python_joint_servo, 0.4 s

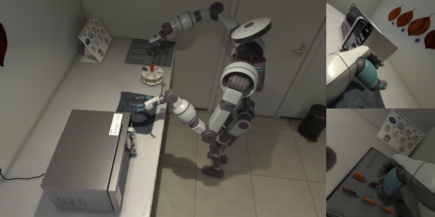R joints 119 48 -121 87 83 -37 31, 839 -286 78, 0 1 -100, 97 25 0, 31, tips 21 33 153, 34 84 155, 9 83 154. L joints 22 12 16 131 -19 -69 101, 648 480 191, 97 0 -26, 0 -100 0, 56, tips 21 -20 153, 34 -96 154, 9 -96 154. Torso joints 539. Base. Camera 40 1543 1439, 24 -64 -73, -93 -37 2
right.servo_j([2.079, 0.832, -2.119, 1.516, 1.457, -0.649, 0.545])
right.gripper.move(0.031)
right.move_thumb(0.021, 0.033, 0.153)
right.move_index(0.034, 0.084, 0.155)
right.move_middle(0.009, 0.083, 0.154)
left.servo_j([0.376, 0.211, 0.284, 2.286, -0.324, -1.200, 1.770])
left.gripper.move(0.056)
left.move_thumb(0.021, -0.020, 0.153)
left.move_index(0.034, -0.096, 0.154)
left.move_middle(0.009, -0.096, 0.154)
torso.move(0.539)
base.move(0.000, 0.000, 0.000)

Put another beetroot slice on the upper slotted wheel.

right.servo_j([2.066, 0.831, -2.119, 1.514, 1.442, -0.640, 0.550])
right.move_thumb(0.021, 0.032, 0.153)
left.servo_j([0.375, 0.210, 0.283, 2.285, -0.327, -1.199, 1.770])
left.move_thumb(0.022, -0.020, 0.153)
left.move_index(0.034, -0.097, 0.154)
